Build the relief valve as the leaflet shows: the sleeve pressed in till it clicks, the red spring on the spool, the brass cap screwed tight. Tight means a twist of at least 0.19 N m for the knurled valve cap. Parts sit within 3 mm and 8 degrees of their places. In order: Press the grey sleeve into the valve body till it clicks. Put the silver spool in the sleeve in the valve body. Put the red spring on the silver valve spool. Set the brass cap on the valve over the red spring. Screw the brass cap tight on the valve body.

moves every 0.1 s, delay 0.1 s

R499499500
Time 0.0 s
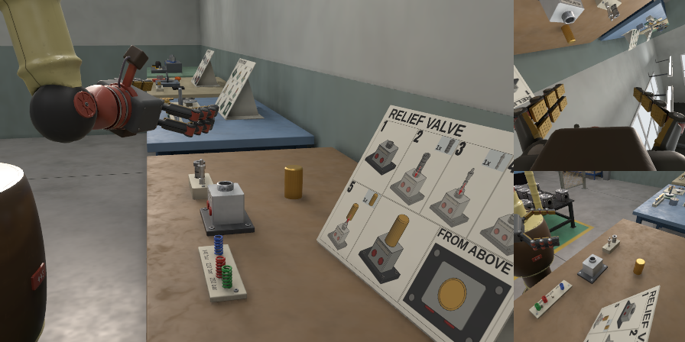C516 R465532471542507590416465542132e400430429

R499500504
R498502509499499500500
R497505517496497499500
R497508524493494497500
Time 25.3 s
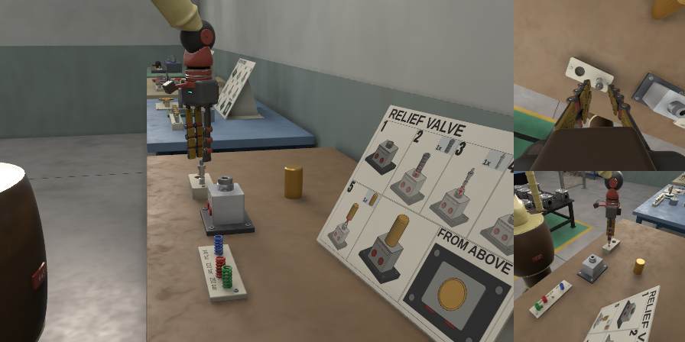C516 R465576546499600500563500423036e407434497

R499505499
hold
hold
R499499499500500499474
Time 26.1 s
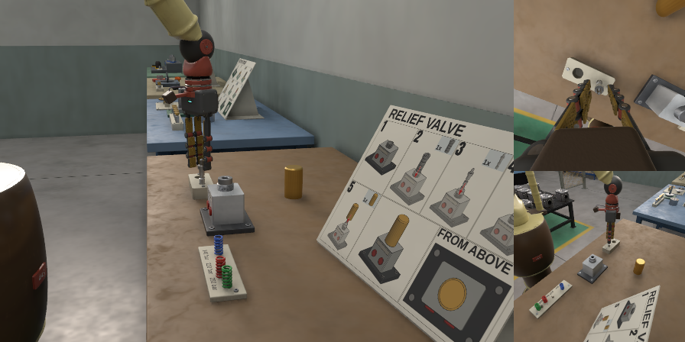C516 R465579546500600500563500423033e407435498

hold
hold
hold
hold
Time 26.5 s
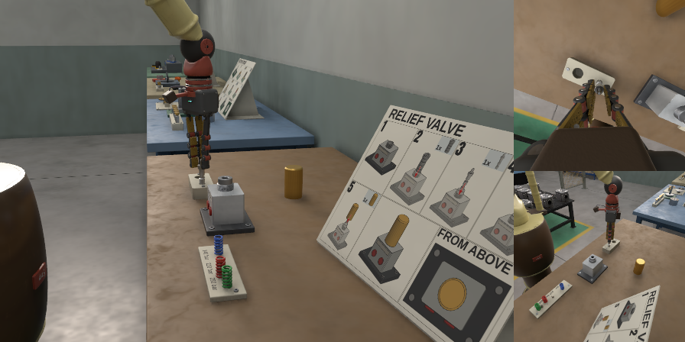C516 R466579546500600500563500423018e407435498

hold
hold
hold
R499493499
R499487499
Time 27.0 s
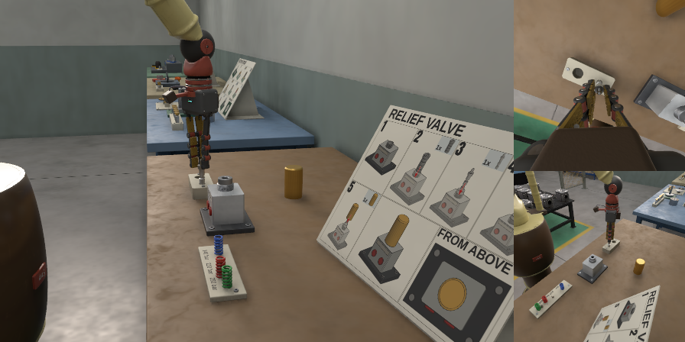C516 R465579546500600500563500423018e407435498

R499478498
R500471495
R505467484500503500500
R509468472500506500500
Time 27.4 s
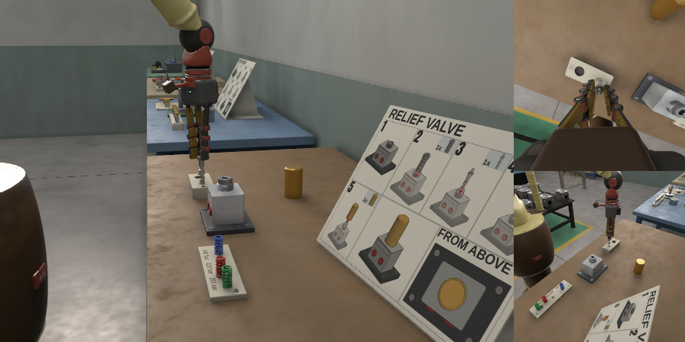C516 R466570545500600500563500422018e403429493

R512471462500509501500
R514473457500511500500
R516476454499512500500
R516478453499512500500
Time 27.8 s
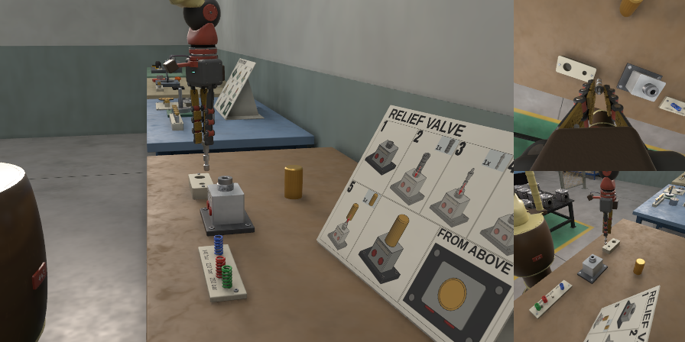C516 R472559529500600501552501414018e400424482

R517481453499512500500
R516484453499512500500
R515488456499510500500
R512492462499507500500
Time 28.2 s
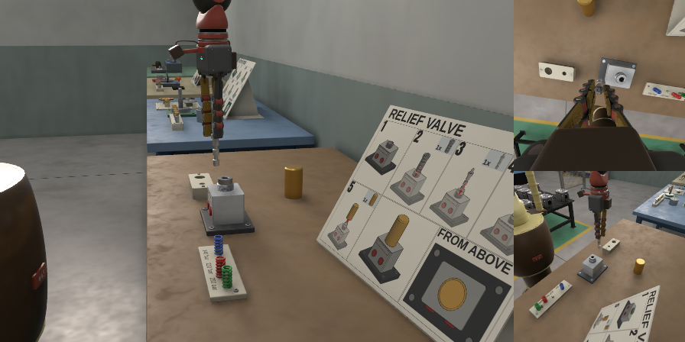C516 R480551507500600501535501406018e399421473

R508497472
R505500482
R502502491
R501502496
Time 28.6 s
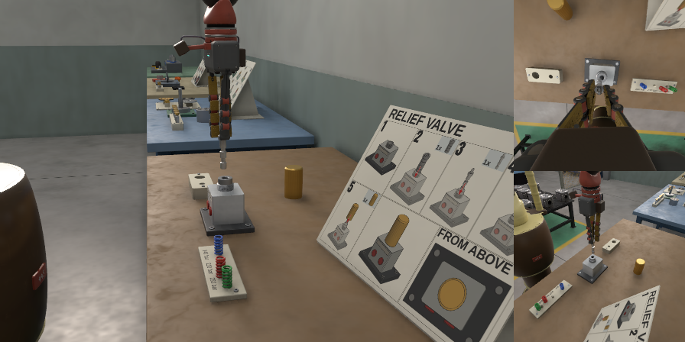C516 R482551499500600500532500405018e400421470

hold
hold
hold
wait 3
R499502499
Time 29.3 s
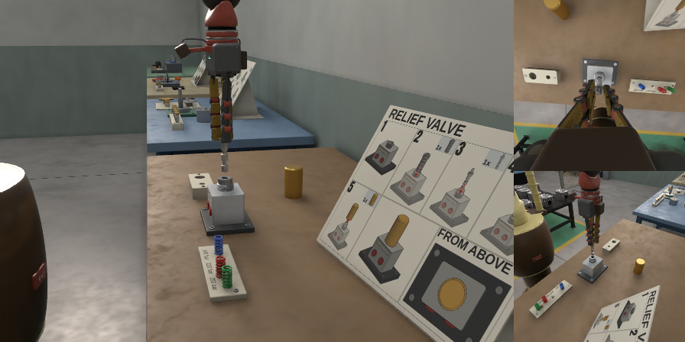C516 R483552498500600500532500405018e401421470

R499505498
R499506498
R499506498
R499505499
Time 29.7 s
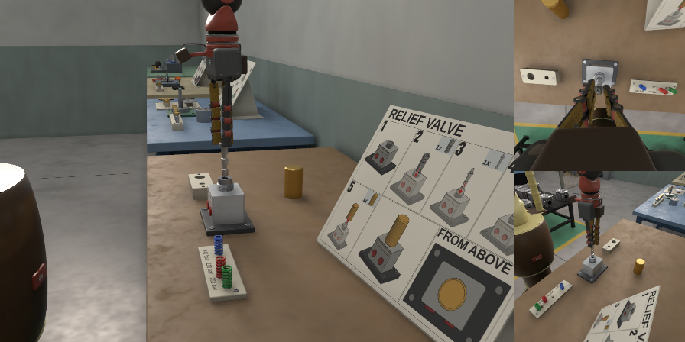C516 R483555498500600500532500405018e402422471

R499505499
R499507499
R498509499
R499510499
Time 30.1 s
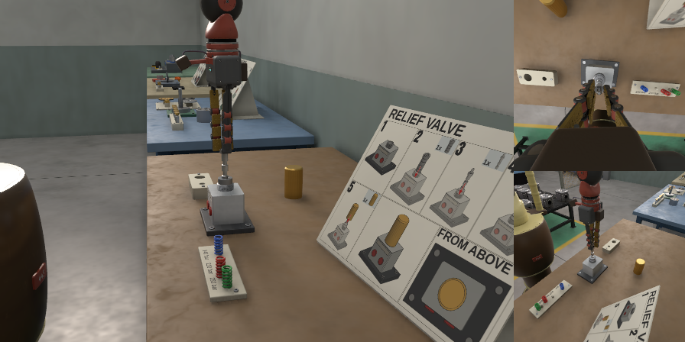C516 R483559498500600500532500405018e404423471

R499511499
R499512499
R499513499
R499512499
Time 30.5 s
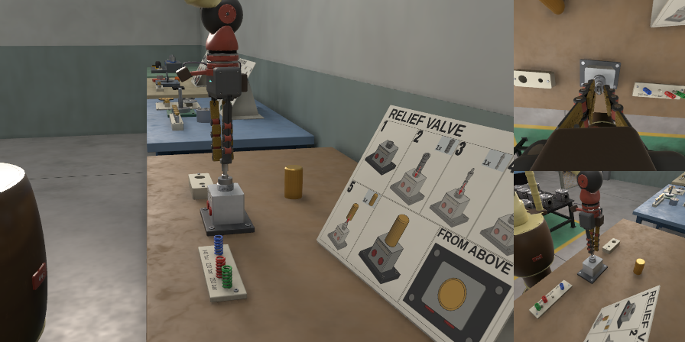C516 R483566498499600500532500405018e407426472

R499511499
R499508499
R499507499
R499505499
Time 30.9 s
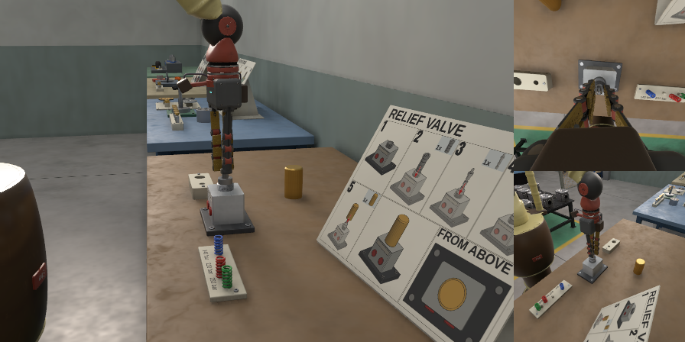C516 R483569498500600500532500405018e409428473

R499503499
R499501499
hold
hold
R499499499500500500515
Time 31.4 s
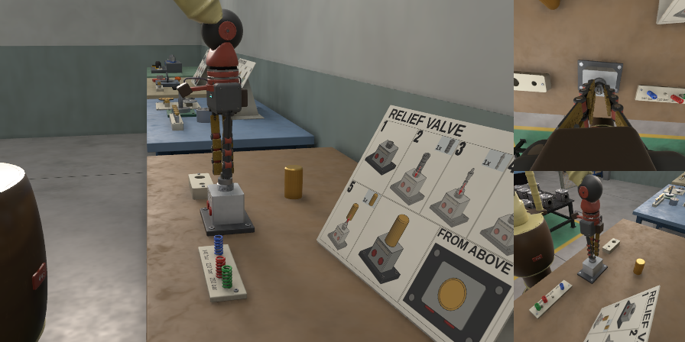C516 R483571498500600500532500405018e410428474

hold
hold
hold
hold
hold
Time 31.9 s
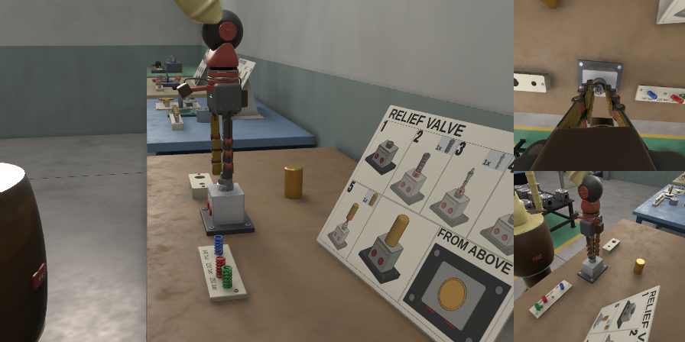C516 R483571498500600500532500405033e410428474

hold
hold
R499495499
R499490499
R499483498
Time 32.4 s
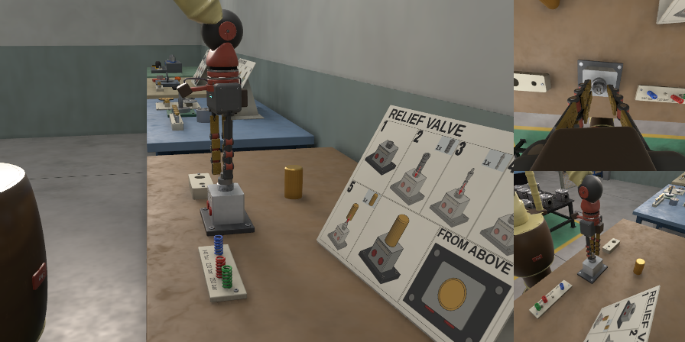C516 R483570498500600500532500405033e409427473

R498476496
R498476488500503499500
R499481475500508498500
R500490466500512498500
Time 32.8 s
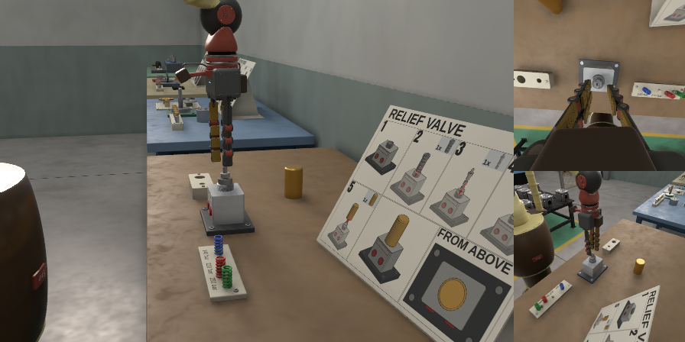C516 R482562495501600500529500404033e404423470

R500495464499516496500
R500500465499517495495
R500501466498517494500
R499503465498517493500
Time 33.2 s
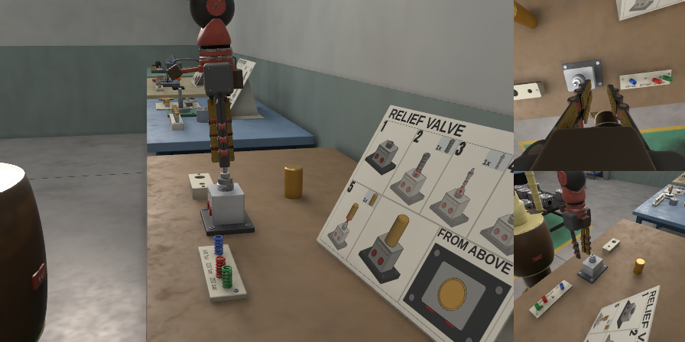C516 R483561480507600499507498400033e400421464

R499504465498517493505
R500505465498518493500
R500507466498518493500
R500508467498517492500
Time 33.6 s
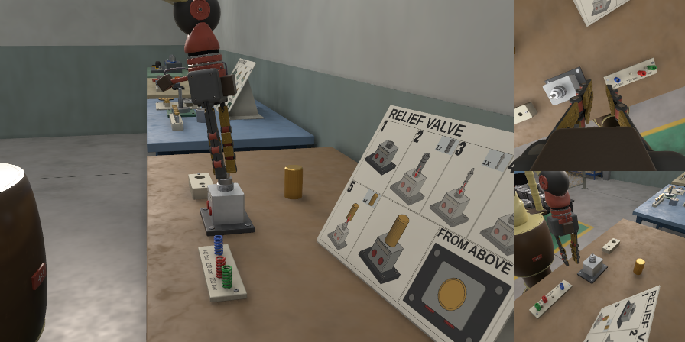C516 R483563466515599494481497402028e397421460

R499507466498517492500
R499508466498517493500
R500509466498517493500
R500511466498517493500
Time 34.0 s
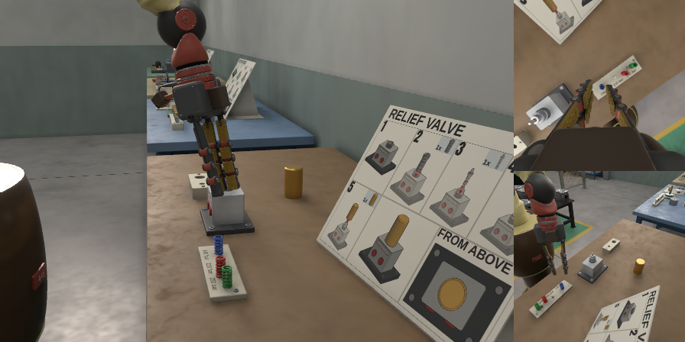C516 R483567452523596487457498410028e396422457

R499513465499518494500
R499514466499515496500
R499515469499509498500
R500514476499504499500
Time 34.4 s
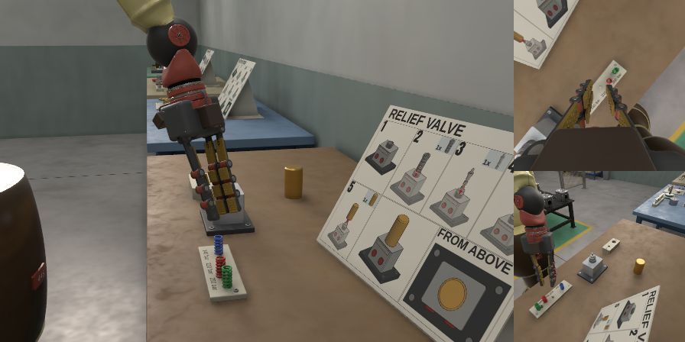C516 R483574437526594480437501422028e399426453

R500511485
R499507493
R498503497499500500500
R499500499
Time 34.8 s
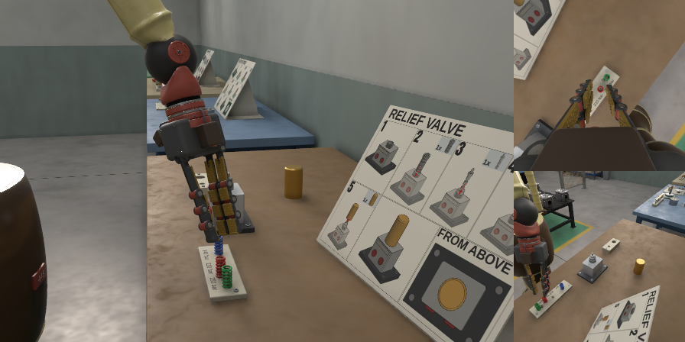C516 R483578433526594479436500423028e401429451

R500499500
hold
hold
hold
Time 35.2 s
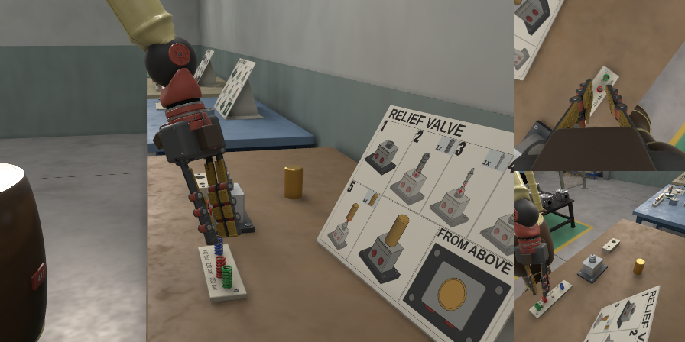C516 R483578433526594479436500423028e401429452

hold
hold
R499499500
hold
R499499500
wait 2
R498503500
R498509500
R498517500
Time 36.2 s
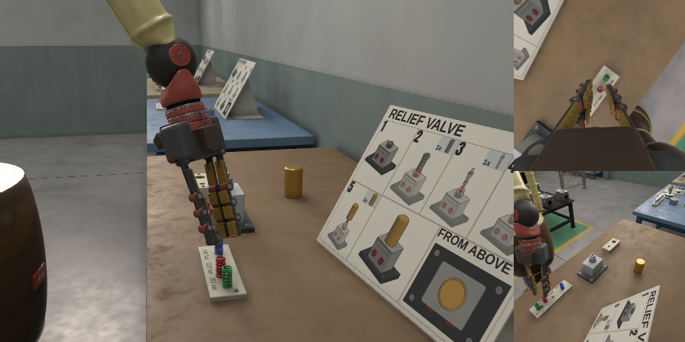C516 R483580433526594479436500423028e402430452

R499521499
R498520499
R498514500
R498506500
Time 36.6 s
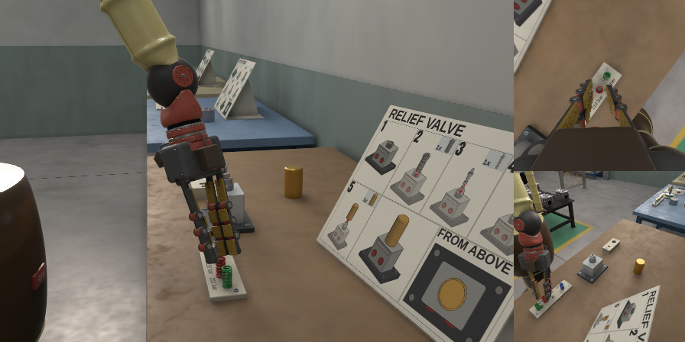C516 R483588433525594479436500423028e406436451

hold
hold
R500498499500500500483
R500499499
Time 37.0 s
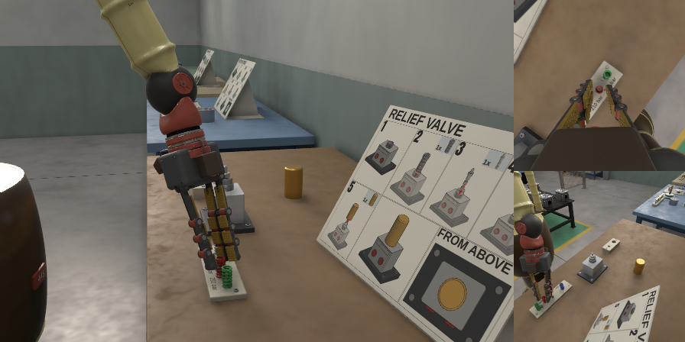C516 R483590433526594479436500423028e406436451

hold
hold
hold
hold
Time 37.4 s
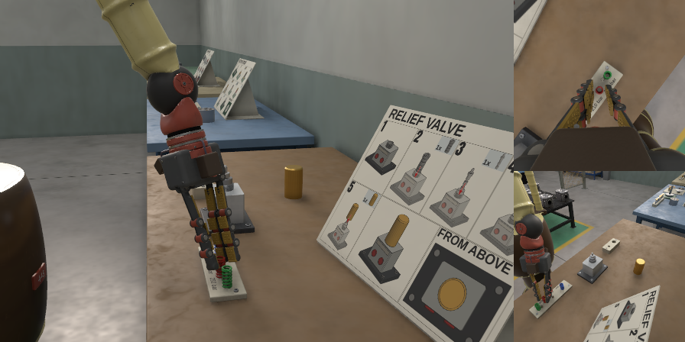C516 R483590433526594479436500423018e406437451

hold
hold
R499498500500500500495
hold
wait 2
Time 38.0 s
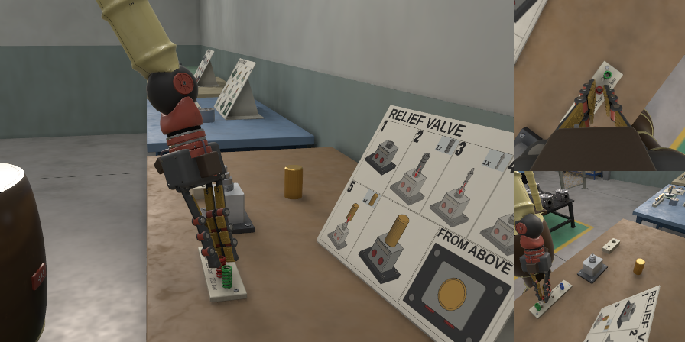C516 R483590433525594478436500423015e406436451

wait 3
R499494499
R499487500
R499477505
R498469513501498499500
R498466525500494500500
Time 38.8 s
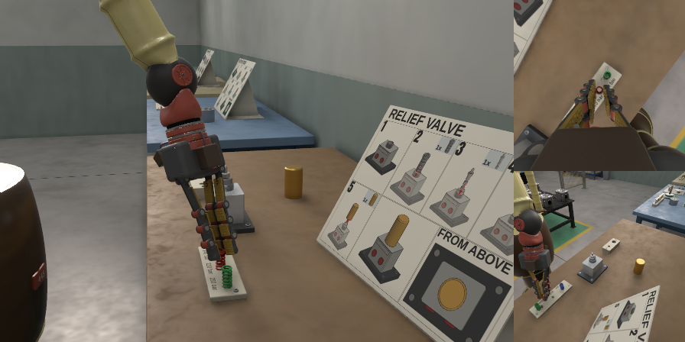C516 R483583434526594479436500423015e402431453

R498467537500490501500
R499469545500488501500
R498472547500488501500
R498475549500487501500
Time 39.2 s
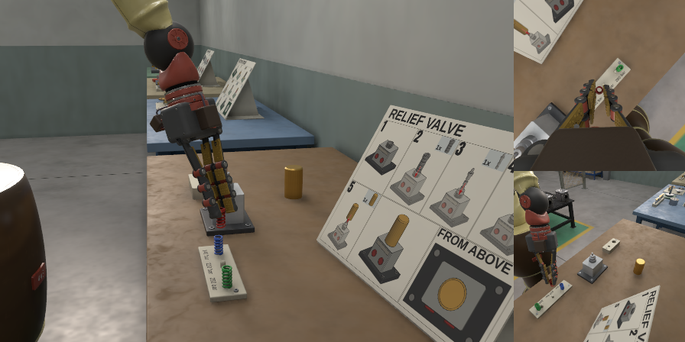C516 R482570450529594482448499415015e393424458

R497477549500487501500
R498478550501487500500
R498480551501487500500
R498481551501487501500
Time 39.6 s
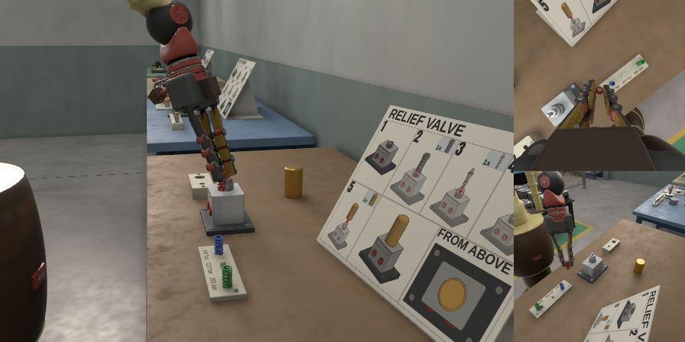C516 R482560471532594486464499407015e388420463

R498484551501488501500
R498488547501490500500
R498493540502494500500
R498498529503497500500
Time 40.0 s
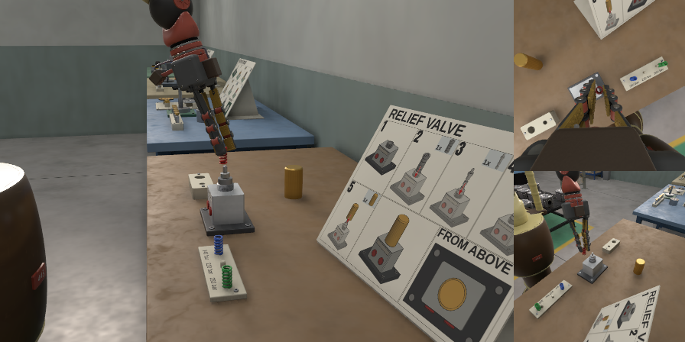C516 R482555492533594491479498402015e386419468

R499502518
R499503508
R499502503
R499501500
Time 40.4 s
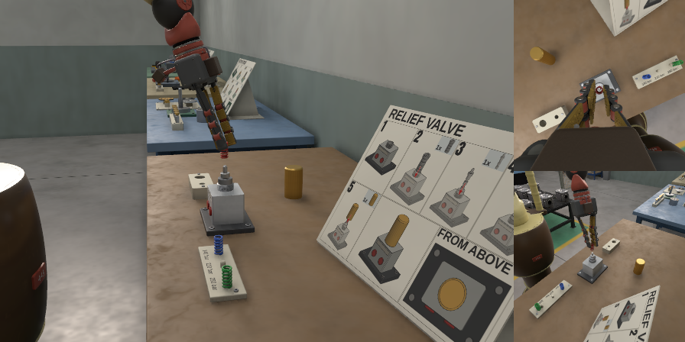C516 R482556499533594494480500402015e388420470

hold
hold
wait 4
R499498498
hold
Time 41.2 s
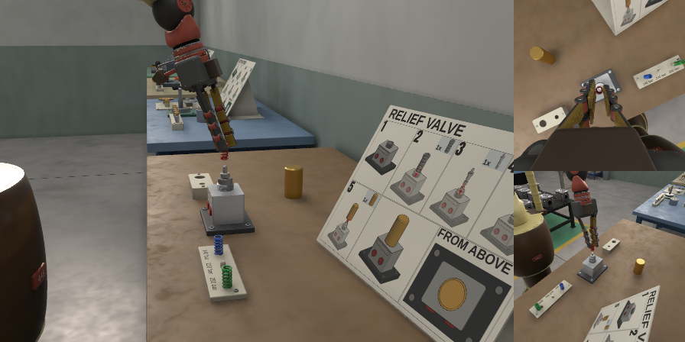C516 R482557499533594494480500402015e388420470

hold
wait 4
R499499499
R499502499
R499504499
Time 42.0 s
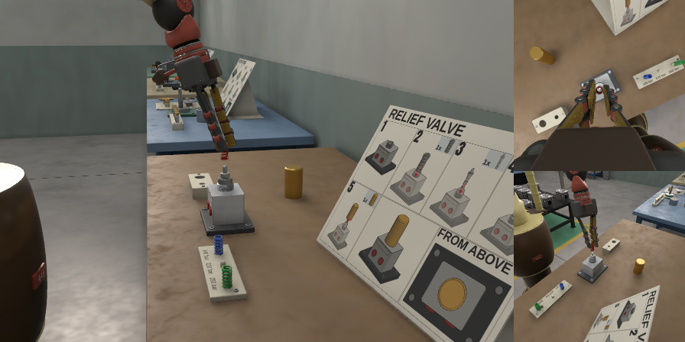C516 R482557499533594494480500402015e388420470

R500504499
R500503499
R499503498
R498503498
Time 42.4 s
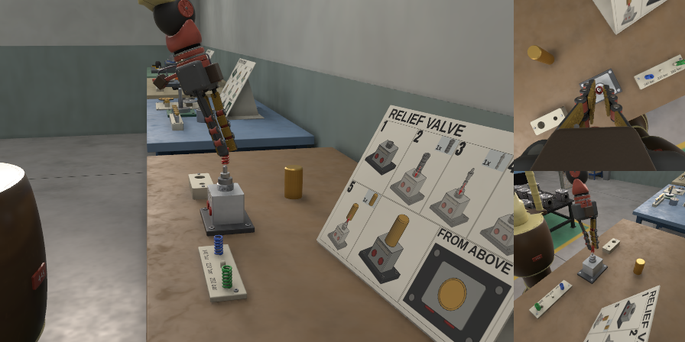C516 R482559499533594494480500402015e390421471

R498503499
R499503499
R499503499
R499503499
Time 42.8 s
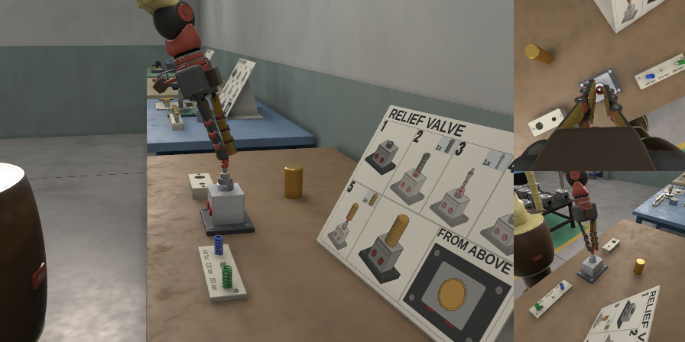C516 R482561499533594494480500402015e391422471

R499503499
R499503499
R499503499
R499502499
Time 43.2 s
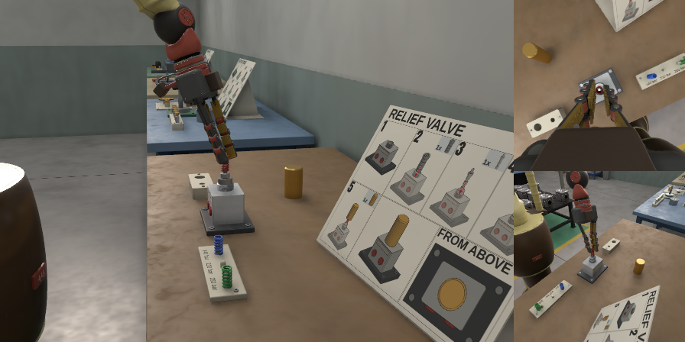C516 R482563499533594494480500402015e392423472

R499501499
hold
hold
R499499499500500500516
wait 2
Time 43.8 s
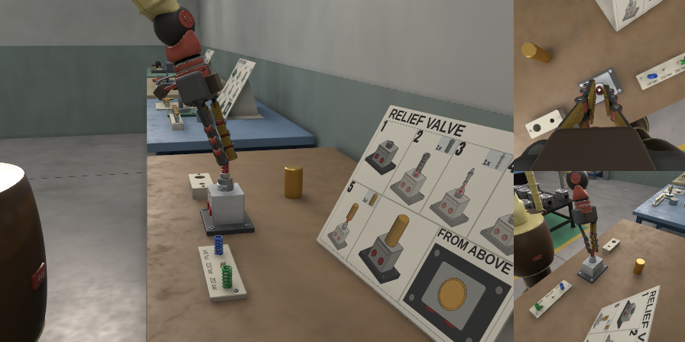C516 R482564499533594494480500402015e392423472

hold
hold
hold
hold
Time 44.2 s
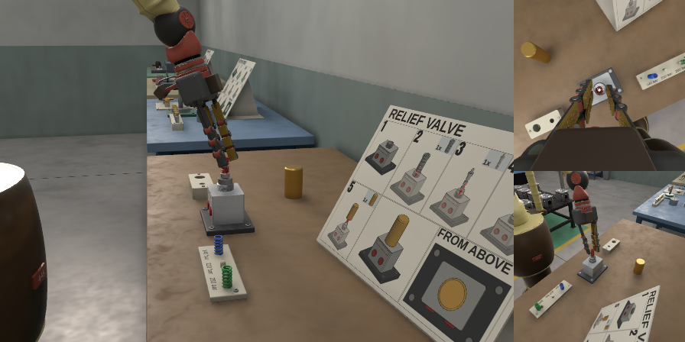C516 R482564499533594494480500402031e392423472

hold
R499495499
R499490499
R500484501500499500500
R503478504
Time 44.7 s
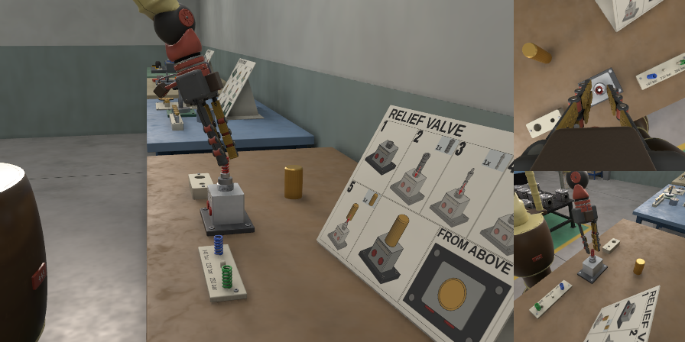C516 R482562499533594494480500402031e390422471

R509478509499495500500
R515485514497489500500
R518493517495485500500
R518498518494483500500
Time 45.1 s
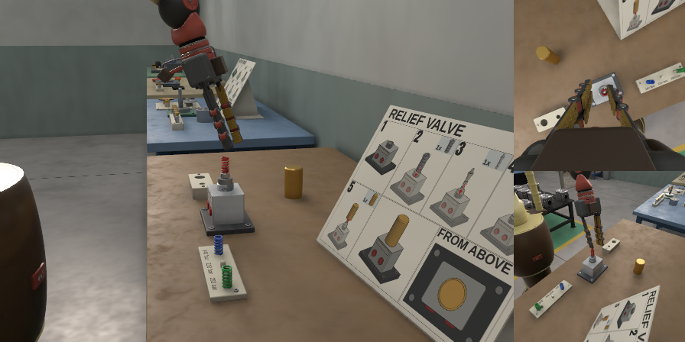C516 R487555504533594494491497400031e392421473

R517499518494482499535
R516500517494482499500
R516500516495482499500
R517501516495482499500
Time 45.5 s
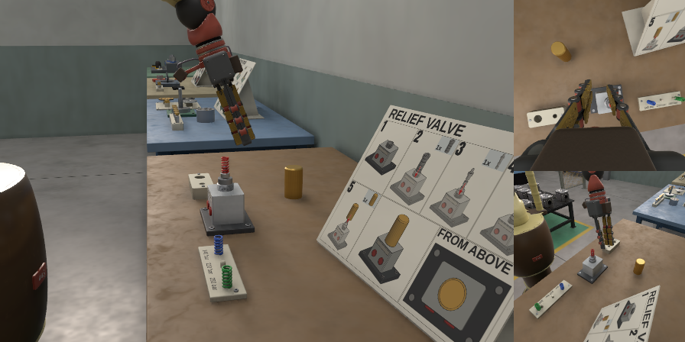C516 R494556512535594494517488402031e398424478

R517503516494482500500
R516503517494482500500
R516503518494482501500
R515504516495482502500
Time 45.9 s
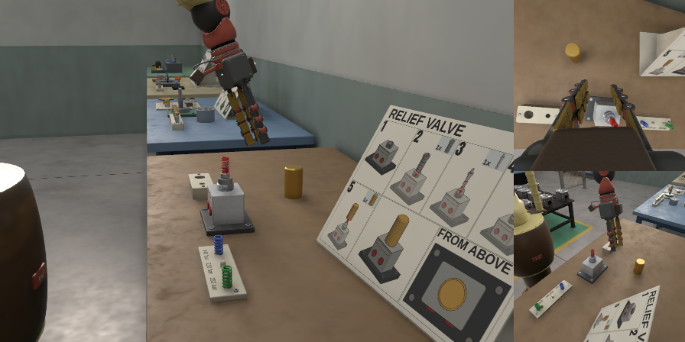C516 R502558519535594496542480412056e405428482

R515504515496482504500
R514504514496483507500
R514504514497484510500
R513505514498485511500
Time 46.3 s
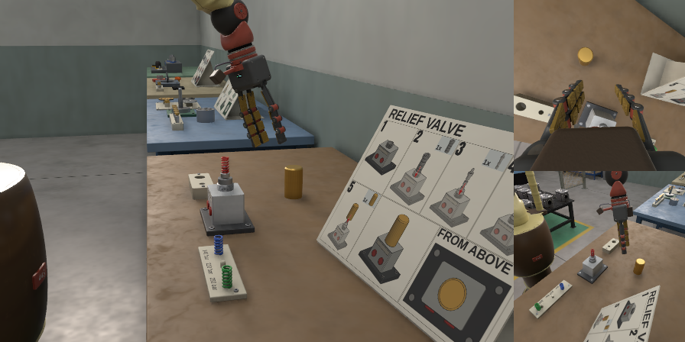C516 R509560526528596497565479427066e414433487

R512505513498485510500
R511505513499484510500
R511505513500484510500
R512506513500484510500
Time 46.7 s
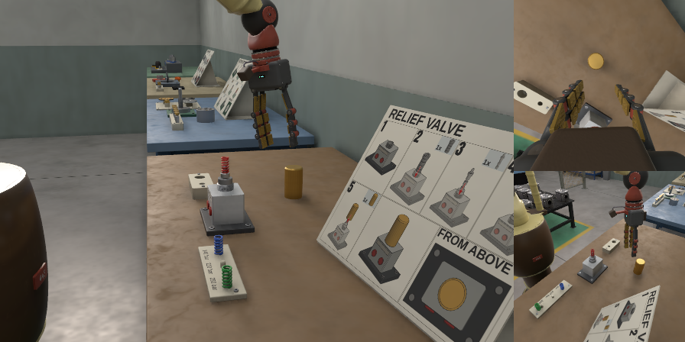C516 R515564533510600499584491447066e425442491

R514508514500486508500
R516512516500490506500
R513512514500494503500
R508510509501498501500
